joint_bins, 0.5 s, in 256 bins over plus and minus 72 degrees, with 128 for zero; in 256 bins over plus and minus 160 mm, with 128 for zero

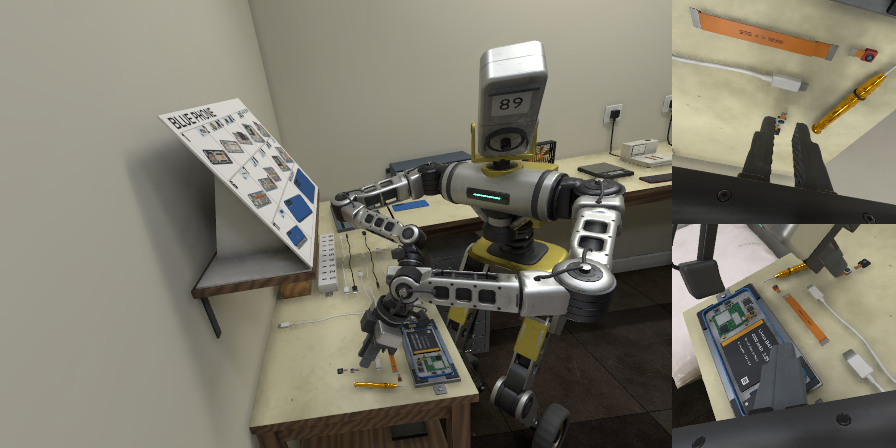R joints 81 38 -97 129 -153 64 76, 441 -18 57, 67 40 -62, 52 -86 0, 0. L joints 82 17 -85 77 69 -61 -154, 588 -16 38, 42 -32 -85, 60 80 0, 17. Torso joints 325. Base. Camera 899 425 612, -51 -75 -41, -77 62 -17

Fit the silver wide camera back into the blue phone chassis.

128 128 128 128 128 128 128 0 125 116 128 107 129 134 119 40 128 128 128 128
